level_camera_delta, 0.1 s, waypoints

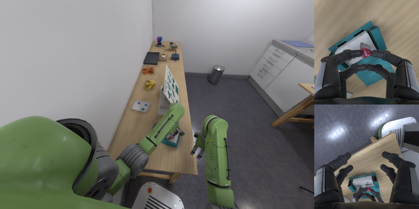R 245 640 234, 0 100 0, -57 0 -82, 72, tips 18 -44 146, 18 44 146, -18 44 147, -18 -44 147. L 92 687 339, -4 100 -8, -80 -8 -60, 18, tips 18 17 131, 18 -17 131, -18 -6 130, -18 7 130. Base. Head 24 47. Camera 737, 0 73 68, 100 0 0

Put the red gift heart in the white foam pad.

R499500501500500500501t500499500i500500500m500501500r500500500 L499505500500498501486t500497499i500505498m500502499r500497499 B500500500 E498500
